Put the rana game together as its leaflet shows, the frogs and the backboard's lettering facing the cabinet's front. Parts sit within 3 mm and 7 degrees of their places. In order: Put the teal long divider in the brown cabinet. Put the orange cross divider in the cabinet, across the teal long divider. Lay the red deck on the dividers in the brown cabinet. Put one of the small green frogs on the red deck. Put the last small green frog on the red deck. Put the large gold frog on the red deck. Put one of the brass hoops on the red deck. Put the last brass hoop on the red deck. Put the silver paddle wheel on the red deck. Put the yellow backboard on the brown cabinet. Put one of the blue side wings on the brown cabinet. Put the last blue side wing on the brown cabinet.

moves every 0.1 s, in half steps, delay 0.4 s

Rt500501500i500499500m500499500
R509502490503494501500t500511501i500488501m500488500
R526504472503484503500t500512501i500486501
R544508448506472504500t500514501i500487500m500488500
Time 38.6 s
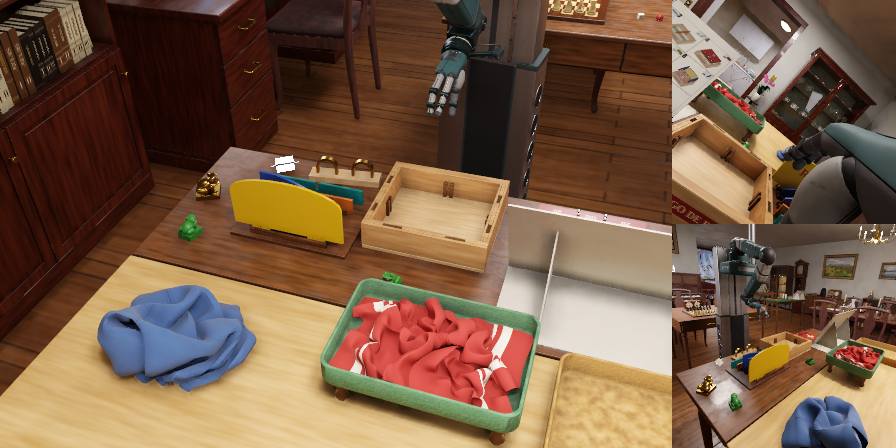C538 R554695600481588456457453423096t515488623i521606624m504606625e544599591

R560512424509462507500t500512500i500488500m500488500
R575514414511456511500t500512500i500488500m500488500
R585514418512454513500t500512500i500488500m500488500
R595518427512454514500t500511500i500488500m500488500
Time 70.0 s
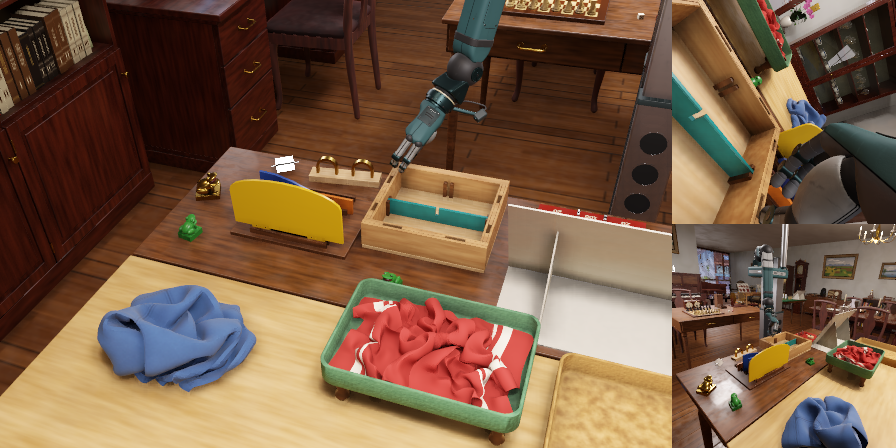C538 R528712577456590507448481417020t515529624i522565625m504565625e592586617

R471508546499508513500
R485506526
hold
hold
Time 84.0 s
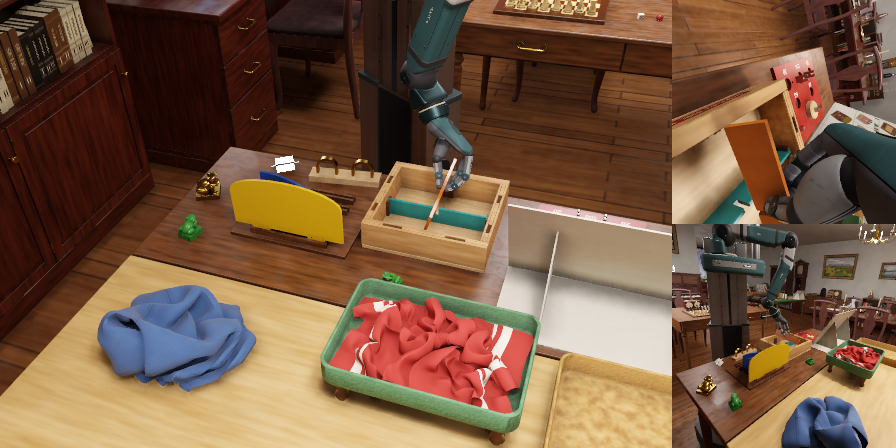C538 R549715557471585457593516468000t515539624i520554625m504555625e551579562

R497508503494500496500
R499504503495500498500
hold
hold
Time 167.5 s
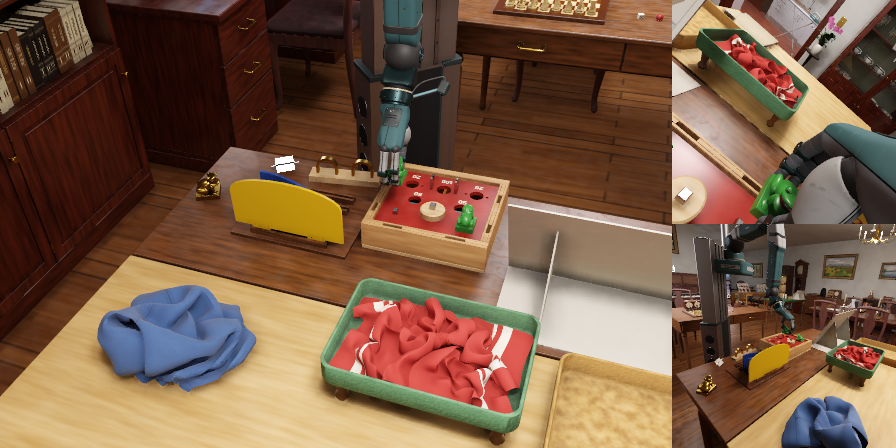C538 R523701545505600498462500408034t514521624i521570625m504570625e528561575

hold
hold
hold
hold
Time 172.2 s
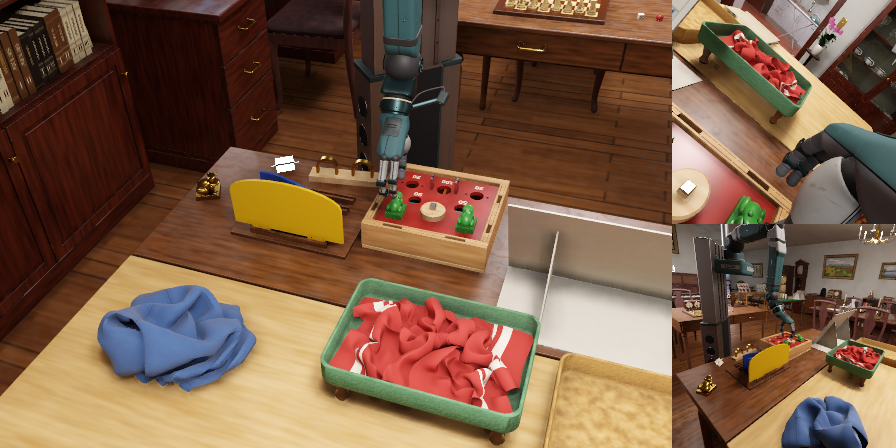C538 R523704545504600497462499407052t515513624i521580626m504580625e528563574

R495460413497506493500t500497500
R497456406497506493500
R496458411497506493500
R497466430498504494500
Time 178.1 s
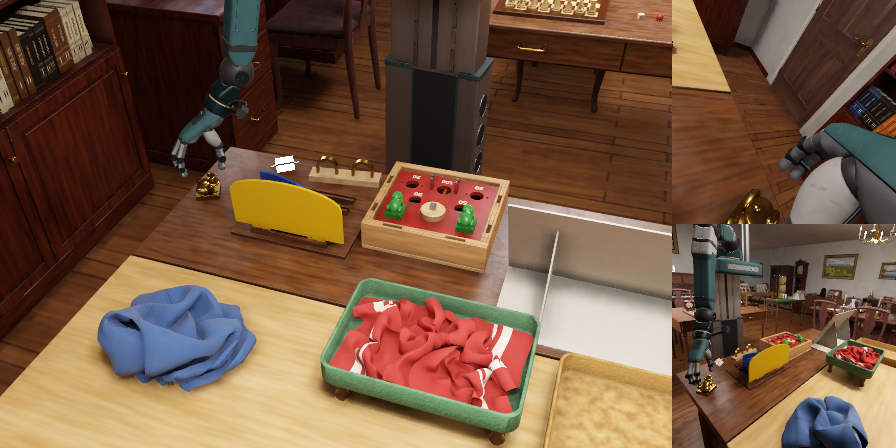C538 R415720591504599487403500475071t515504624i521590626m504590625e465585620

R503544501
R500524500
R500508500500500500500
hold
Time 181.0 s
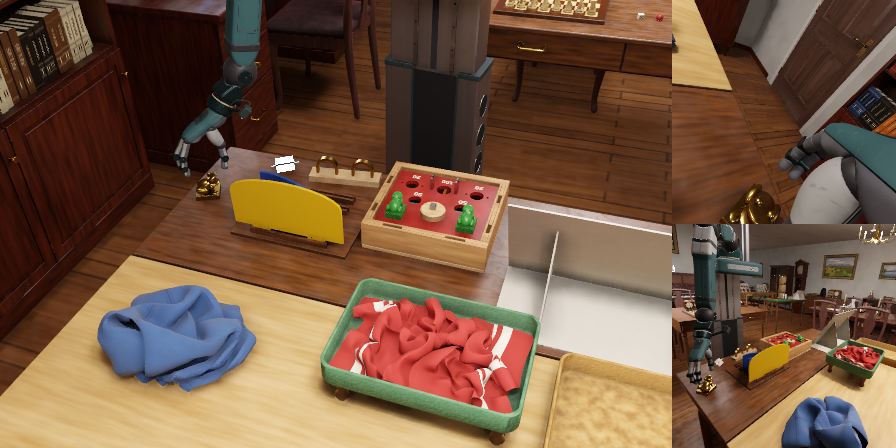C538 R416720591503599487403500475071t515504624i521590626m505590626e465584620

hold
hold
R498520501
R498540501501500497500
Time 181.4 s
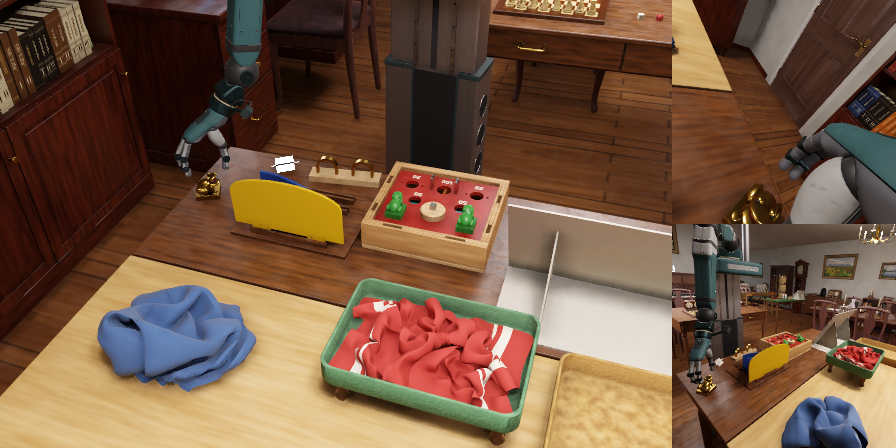C538 R417721591503599486403500476071t515504624i521590626m505590626e465584619

R498552501
R497550503
R500548504
R501542502
R501526502
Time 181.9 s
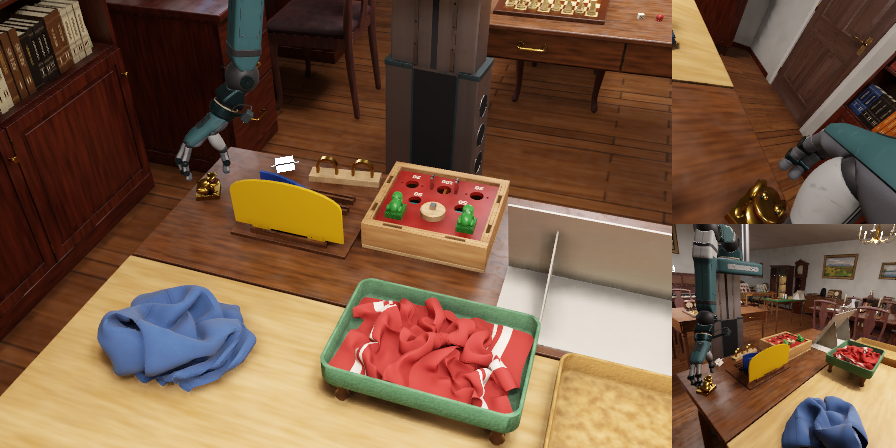C538 R417725591504599487403500476071t515504624i521590626m505590626e465589620

hold
R503502501m499501500
hold
Rt500504500i500496500m499495500
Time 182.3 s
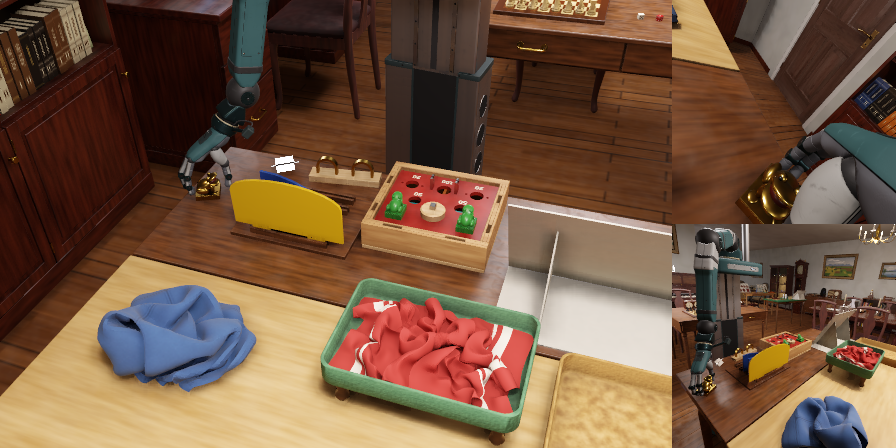C538 R416734592504599487403501476071t515504624i521590626m505590626e467599621

hold
Rt500504500i500496500
Rt500504500i500501500m500495500
Rt500504500m500495500
Rt500504500m500495500
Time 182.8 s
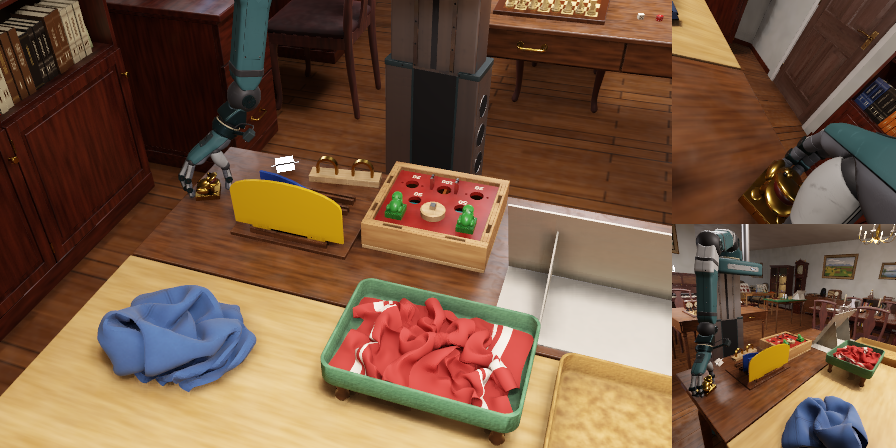C538 R416735592503599487403500476069t515505625i521589626m504589625e467600621

Rt500504500m500500501
Rt500504500m500501500
R502502499t500504500
Rt500504500
hold
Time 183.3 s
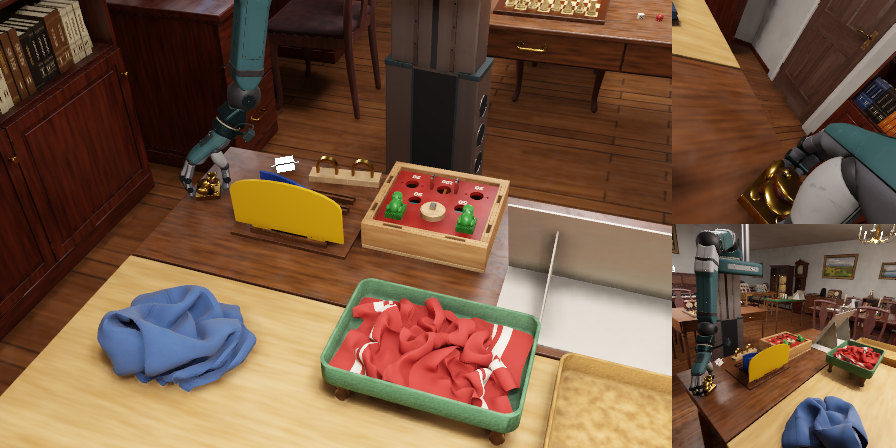C538 R416735592503599487403500476059t515512625i521588626m504584625e467600621

Rt500503500
Ri500497500m500498500
Rt501513498i500490500m500495500
Rt501522495i499484499m500491499
Rt502525494i499484499m500490499
Rt502525494i499483499m500489499
Ri500482499m500488499
hold
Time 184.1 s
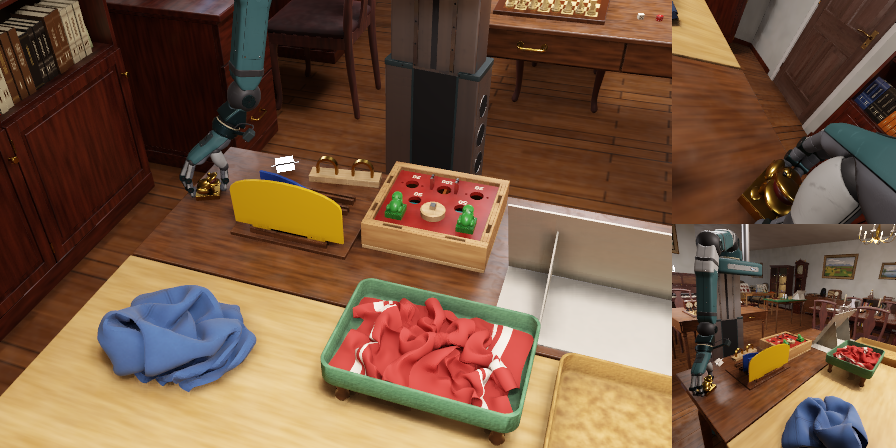C538 R416735592504599487403500476052t515518624i521586626m504584625e467600621

hold
R502484499
R502466499
R498454496
R499458498
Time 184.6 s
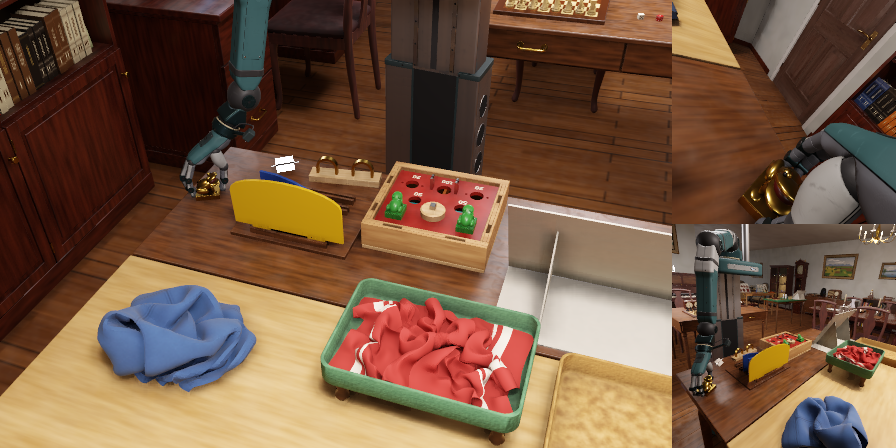C538 R416735592503599487403500476051t515519624i521585626m504583625e467600621

R499472498
hold
hold
hold
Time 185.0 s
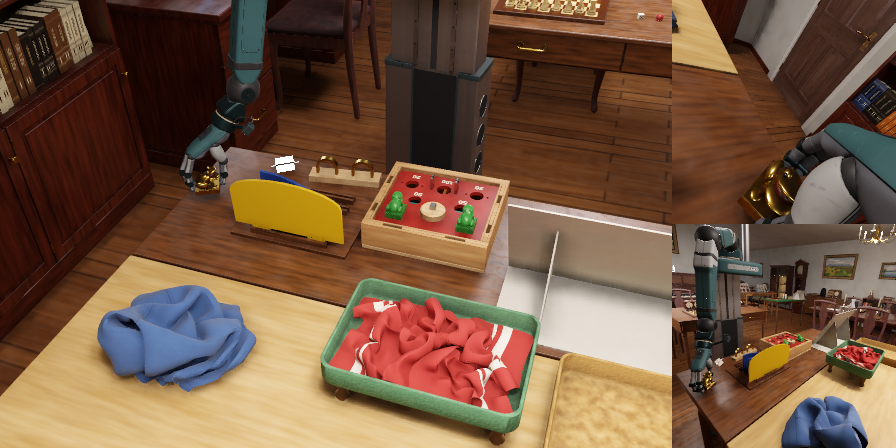C538 R417730592504599487403500476051t515518624i522585626m504583626e466594620

R517482493500498500500
R537462485500494500500
R559440476501490502500
R579426470500486500500
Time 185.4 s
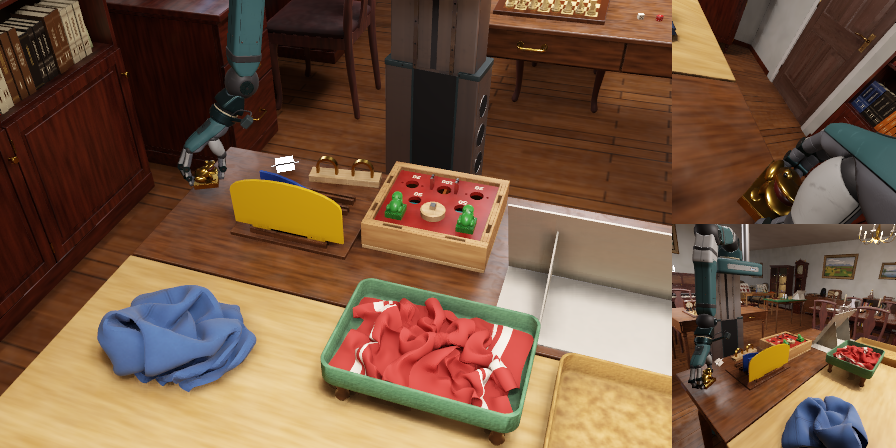C538 R416727592504599487403501476051t515518624i522585626m504583626e465591620

R592418465500484500500
R598422460500482500500
R608438456500478500500
R616458451500476500500
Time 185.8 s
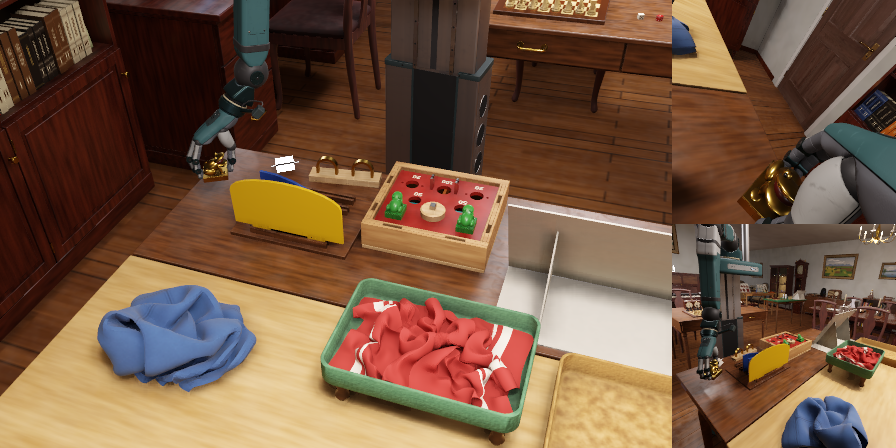C538 R425718588504599487404500471051t515518624i522585626m504583626e466583617

R626480449499474498500
R632494447499472498500
R631496445499468498500
R628494444499468498500
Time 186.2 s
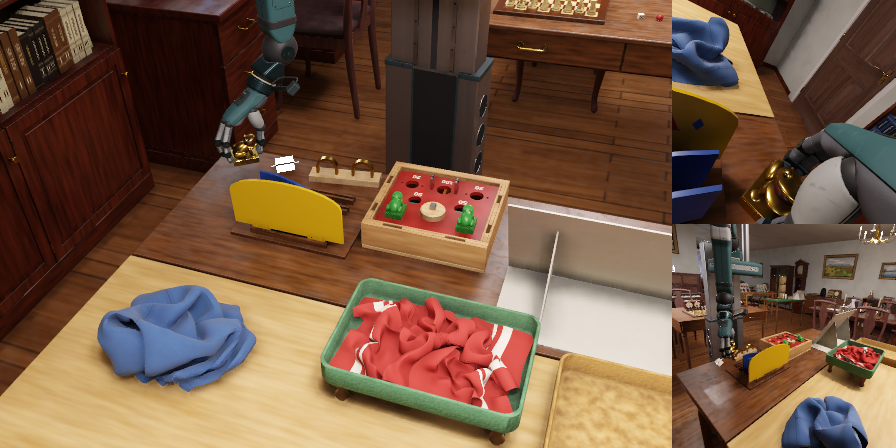C538 R445704581505599488409499458051t515518624i522585626m504583626e472566608

R627496446499466498500
R626502449500466500500
R628506448500464500500
R631506449500464500500
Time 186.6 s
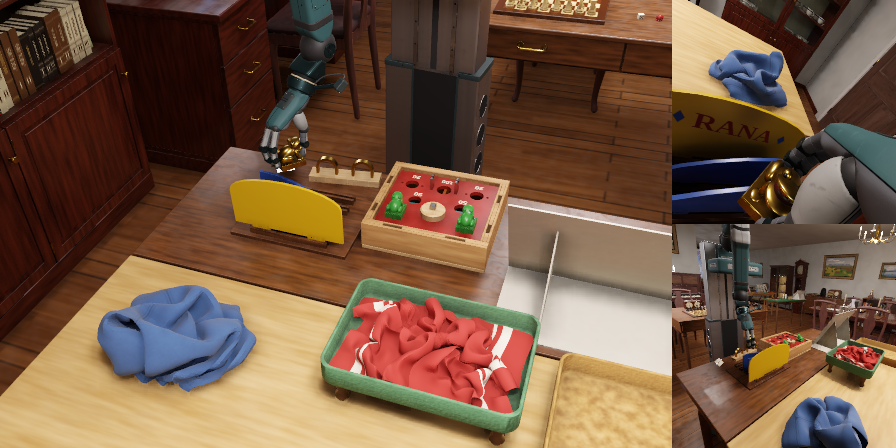C538 R471702571507599489420499440051t515518624i522585626m504583626e483563595

R629502450500464500500
R627500451500464500500
R629500450499464498500
R629504452499464498500t503526493i499484498m500490497
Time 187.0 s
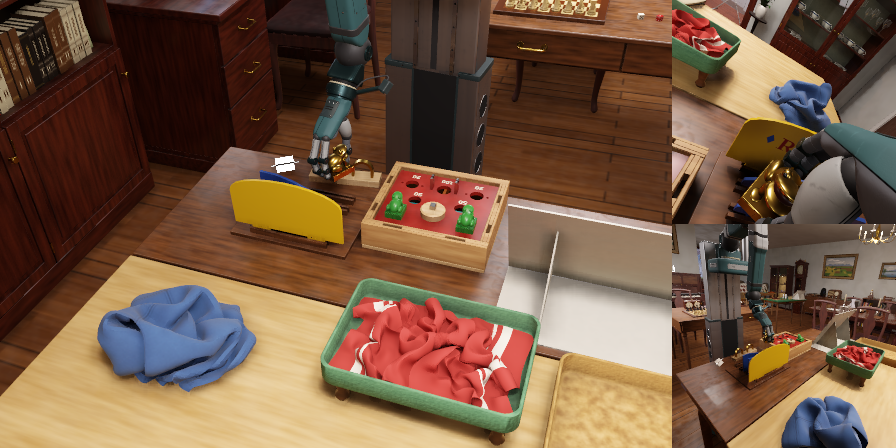C538 R496703561510599491437500422051t515518624i522585626m504583626e499563583

R624510454499466498500
R611516459500470500500
R578528473499480498500
R544536486497488499500
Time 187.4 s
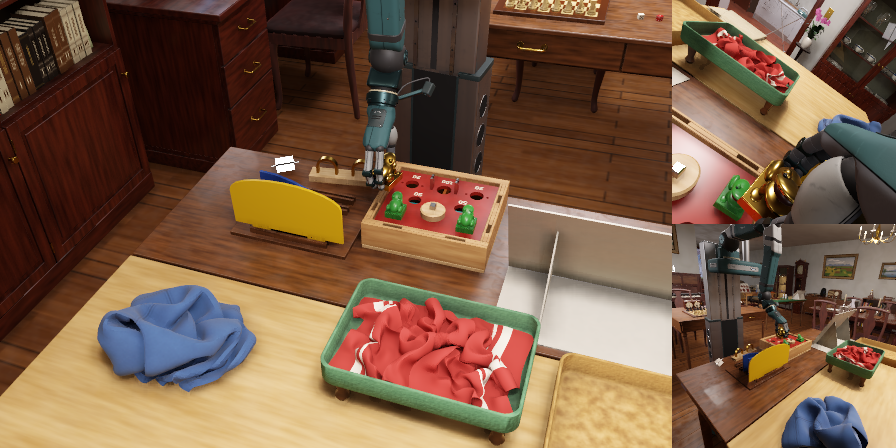C538 R521703551512599494459500409050t515518624i522585626m504583626e519563574

R519528494
hold
hold
hold
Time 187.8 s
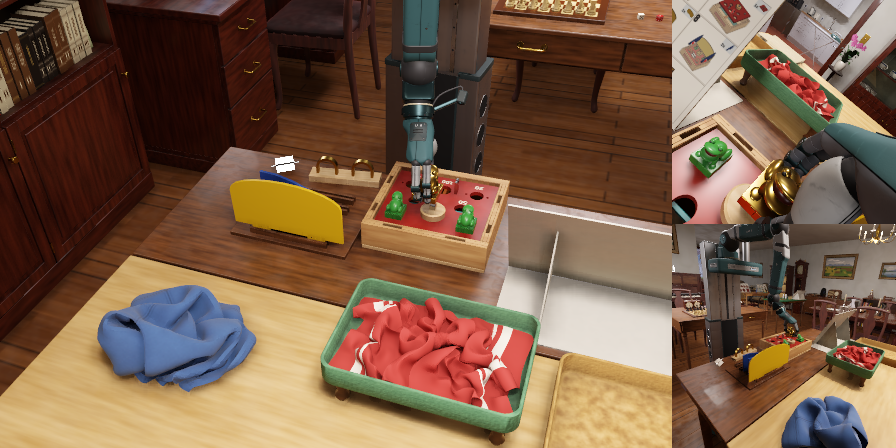C538 R539708544512599497475500403050t516519624i521585626m504583625e535567571

hold
R501502497
R500504496
R501504493
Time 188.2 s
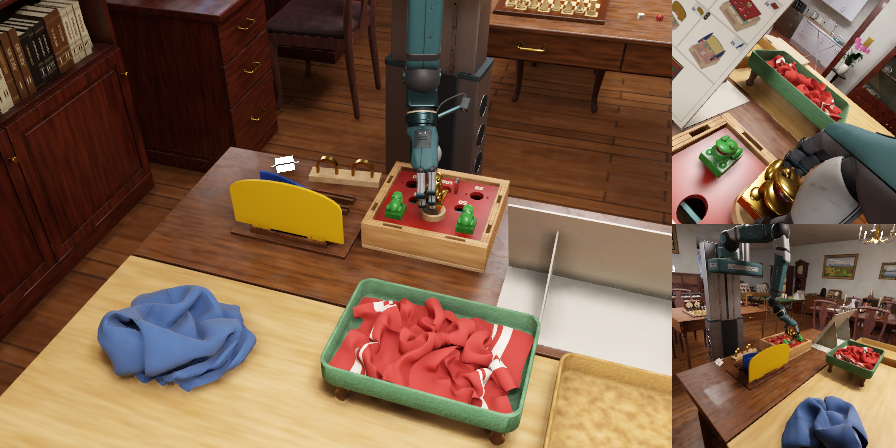C538 R541710544512599496477499403050t516518624i521585625m504583625e537571570

R502504495
R501506497t501525493
R500508500
R500510500
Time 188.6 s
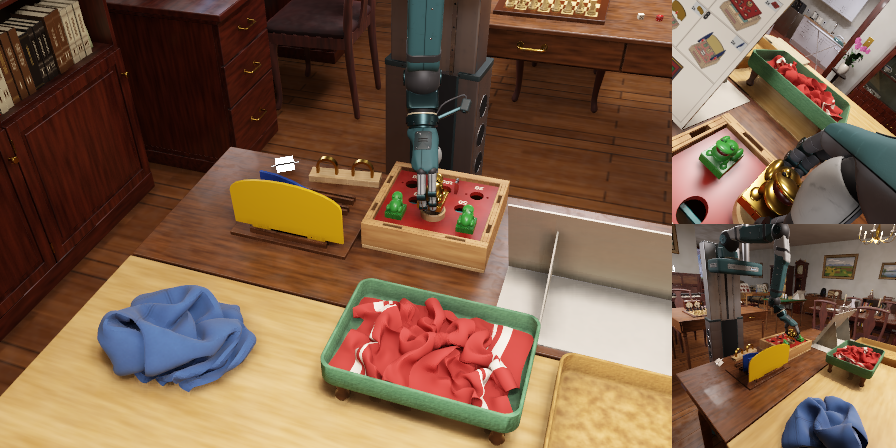C538 R541711543512599496477499403050t516518624i521585625m504583625e537571570

R500508500
R500498500
hold
hold
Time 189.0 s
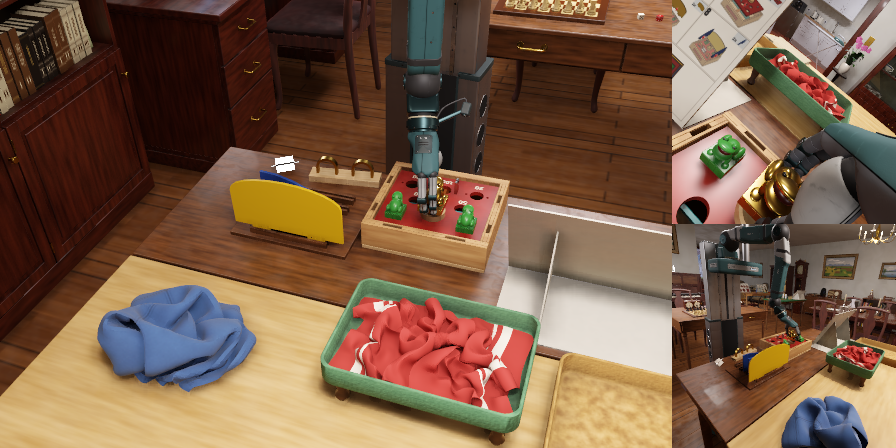C538 R541713542513599496477499403050t515518624i521585625m504583625e537573570

hold
hold
hold
R500490500
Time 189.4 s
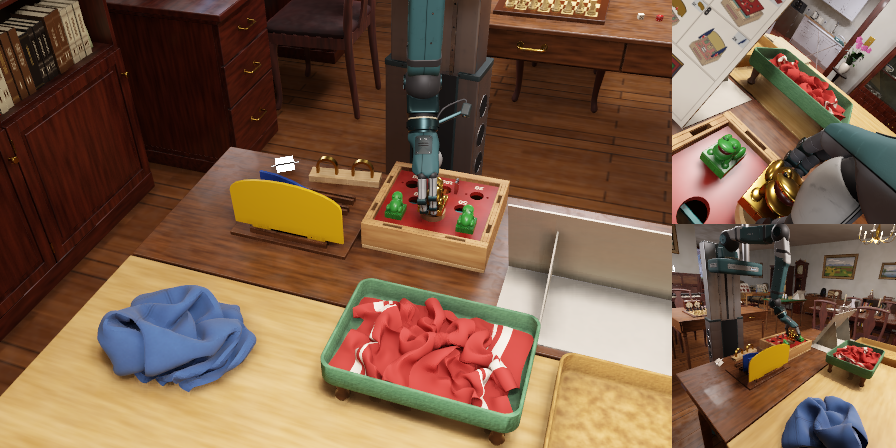C538 R541713542513599496477499403050t515518624i521584625m504582625e537573570

R500484500
R499486498
hold
hold
hold
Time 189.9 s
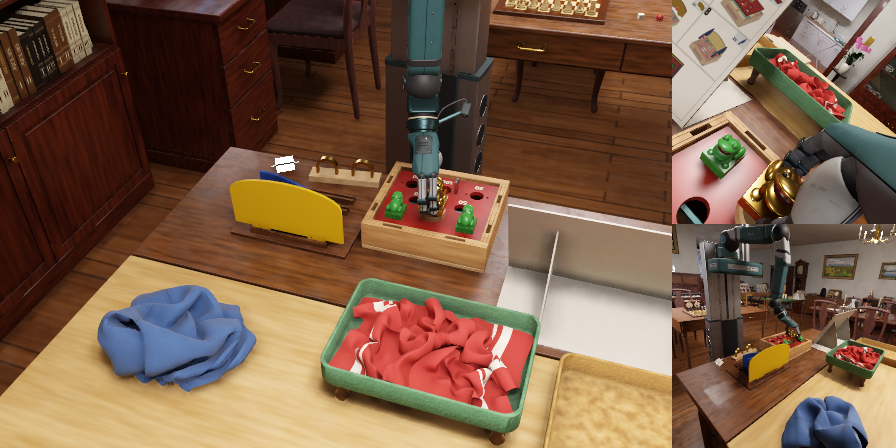C538 R541712542513599496477499403050t515518624i521584625m504582625e537573570

R499500503
R498504505503500501500
R500506504
R501508502
R500508500500500500500
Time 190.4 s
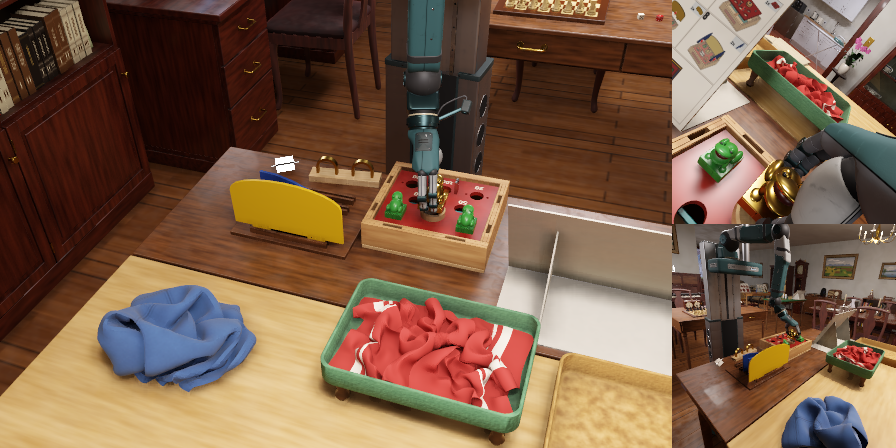C538 R541711542513599496477499403050t515518624i521584625m504582625e537571570

R499508498
R500498500
hold
hold
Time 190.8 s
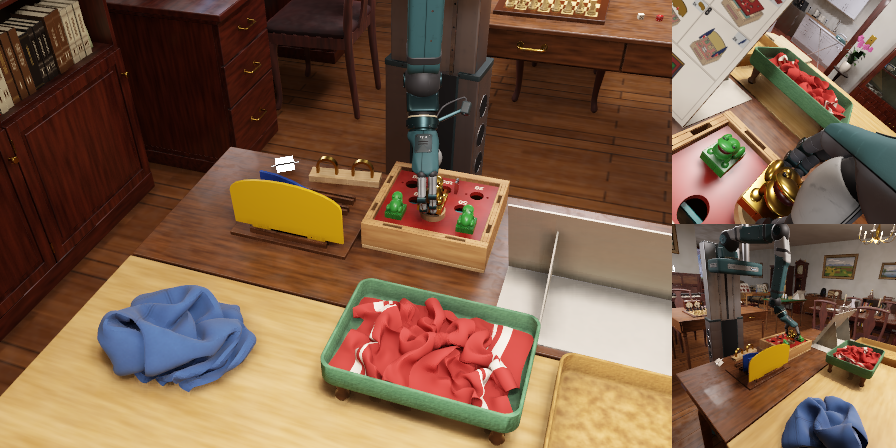C538 R541712543512599497477500403050t515518624i521584625m504582625e537572570

hold
hold
hold
R500492500
